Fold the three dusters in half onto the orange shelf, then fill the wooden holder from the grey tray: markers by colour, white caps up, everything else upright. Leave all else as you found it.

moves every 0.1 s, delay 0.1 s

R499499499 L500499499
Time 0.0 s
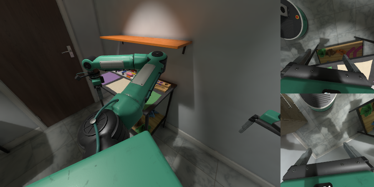C536 R610594293500600500455500589110e623566205 L426601383500600500455500589110e517542372 E563536

R500498499 L499498499
R500494498e500496501 L499494499e502496499
R500489498e500490501 L499489499e502490499
R499484498e500485501 L500484498e502485499
R499480499e500482501 L500480498e502483499
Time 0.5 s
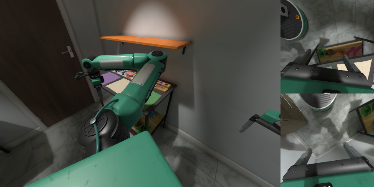C536 R610593293500600500455500589110e623564204 L426601383500600500455500589110e517541372 E563536

R499476499e499480502 L500476499e502481499
R500475499e499478502 L499474499e502480499
R500477499e500479501 L499477499e502480499
R500481498e500482501 L500481498e502482500
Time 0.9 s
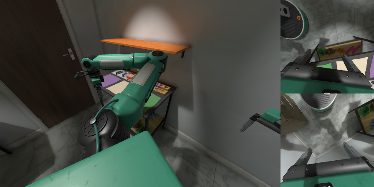C536 R610592293500600500455500589110e623563205 L426599383500600500455500589110e517540372 E563536

R499479498e500481501 L500479499e502481500
R499476499e500477501 L500475499e502478499
R499477499e500478501 L499476499e501479499
R499481498e500482501 L499481498e502482499
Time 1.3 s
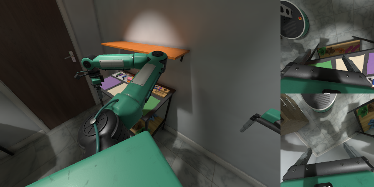C536 R610592293500600500455500589110e623563205 L426599383500600500455500589110e517540372 E563536

R500482498e500483501 L499482498e502483500
R500479499e499480501 L500479499e502480499
R500478499e499480502 L500478499e502480499
R499479498e499481502 L500479498e502481499
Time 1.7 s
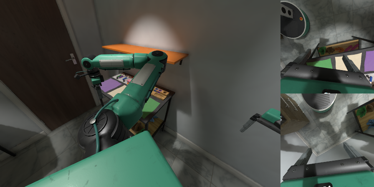C536 R610592293500600500455500589110e623564205 L426599383500600500455500589110e517540372 E563536

R499479498e500481501 L499479498e502481500
R499478499e500478501 L499478499e502479500
R500475499e500476501 L499475499e502477499
R500476499e500478501 L500476499e502479499
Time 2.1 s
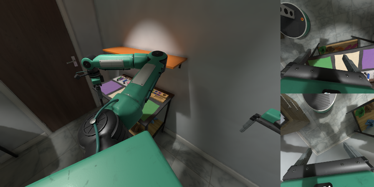C536 R610593293500600500455500589110e623564205 L426600383500600500455500589110e517540372 E563536

R499478498e500479501 L500477498e502480499
R499479498e500480501 L500478498e502480499
R500478498e500480501 L499479499e502480499
R500479498e499481502 L499480499e502481499
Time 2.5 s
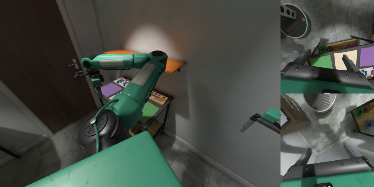C536 R610592293500600500455500589110e623564204 L426599383500600500455500589110e517540372 E563536

R499481499e499482502 L499481498e502482499
R499482499e499483502 L500481498e502483499
R499481498e500482501 L500480498e502483499
R500481498e500482501 L500481499e502483500
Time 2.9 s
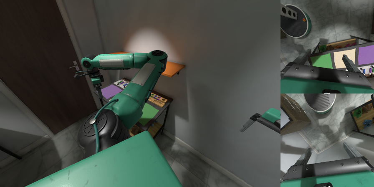C536 R610592293500600500455500589110e623564204 L426599383500600500455500589110e517540372 E563536

R500481498e500481501 L499482499e502482500
R499484499e500483501 L499484498e502482500
R499489499e500488501 L499488498e502487500
R499494498 L499493498e502493499
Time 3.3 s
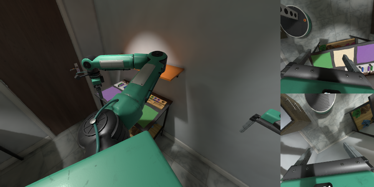C536 R610594293500600500455500589110e623565204 L426601383500600500455500589110e517542372 E563536

Le502499499
L500498499
hold
hold
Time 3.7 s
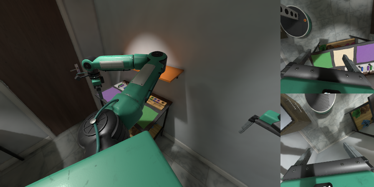C536 R610594293500600500455500589110e623566204 L426601383500600500455500589110e517542372 E563536

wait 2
R500499498500501500500
R500500498500503500500
R501502498500506500500
R501503498501509500500
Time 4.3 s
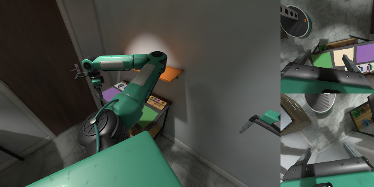C536 R610594292500600500458500591110e623566204 L426601383500600500455500589110e517542372 E563536

R501504497501511500500
R501505497500513500500
R502507497500515500500
R502508497501517500500e500510498
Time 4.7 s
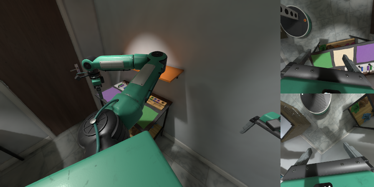C536 R611597292500600500474500596110e624568203 L426601383500600500455500589110e517542372 E563536

R502509496501519500500e500513497
R502509495500521501500e500511497
R503510495500524501500e500510497
R503511496500526500500e499514498
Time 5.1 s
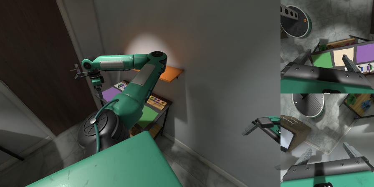C536 R612601291499600501502499600110e624572201 L426601383500600500455500589110e517542372 E563536

R503513495500528500500e499514498
R503514495500529501500e499513497
R504514494501531501500e500512494
R504515493501532501500e499516495
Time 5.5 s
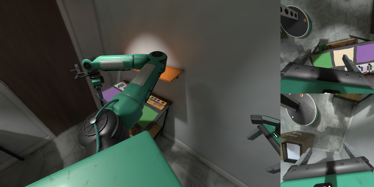C536 R614607290499600501542500591110e624578199 L426601383500600500455500589110e517542372 E563536

R504516493500533500500
R503516493500535500500
R503517493500536501500
R503518492500537501500
